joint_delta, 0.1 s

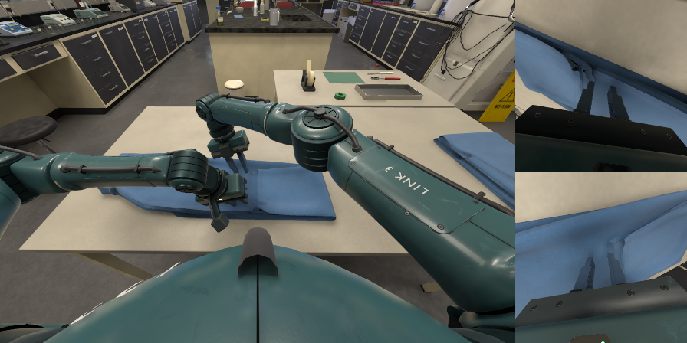R joints 87 -21 -107 32 100 -102 -126, 486 55 41, -21 -32 -92, -1 -94 33, 25. L joints 75 42 -90 130 58 -70 94, 369 52 40, 28 -33 -90, 1 94 -34, 26. Torso joints 326. Base. Head 0 48. Camera 108 0 453, 67 0 -74, 0 -100 0

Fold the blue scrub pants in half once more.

R508520519530507516508506 L517488499500516465501505 B500500500
